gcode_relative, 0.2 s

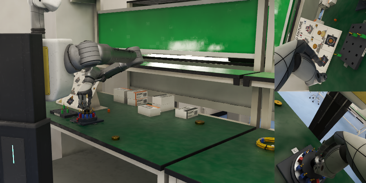R 451 -43 93, -1 -4 -100, -99 15 0, 22, tips 15 31 134, 26 68 136, 6 71 135, -11 46 60. L 558 301 180, 44 26 -86, -64 76 -9, 10, tips 15 -32 134, 17 -70 135, 7 -47 80, -11 -44 71. Base. Camera -1227 -861 515, 94 28 -18, 28 -96 0

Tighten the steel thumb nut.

T1 G91 G1 X-1.0 Y-0.4 Z0.8 A0.1 B-0.3 C-19.8 S7.1
T2 G91 G1 X0.0 Y0.0 Z0.0 A0.0 B0.0 C0.0 S10.3
